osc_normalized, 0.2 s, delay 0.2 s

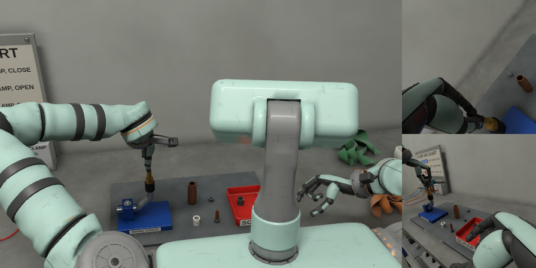R 353 -200 147, -22 73 -64, 96 29 0, 26, tips 13 13 104, 13 66 105, 5 37 62. L 505 156 192, 0 0 -100, -99 10 0, 0, tips 12 -30 105, 13 -49 106, 6 -37 62. Base. Camera -357 172 805, 84 -14 -52, -16 -99 1

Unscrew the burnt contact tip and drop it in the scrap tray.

[0.000, 0.002, 0.000, 0.000, 0.000, 0.000, 0.35, 0.000, 0.000, 0.000, 0.000, 0.000, 0.000, 0.000, 0.000, 0.000, 0.001, 0.001, 0.003, -0.003, 0.002, 0.608, 1.00, 0.002, -0.009, 0.003, 0.008, 0.007, 0.003, 0.000, -0.001, -0.010, 0.000, 0.000, 0.000]
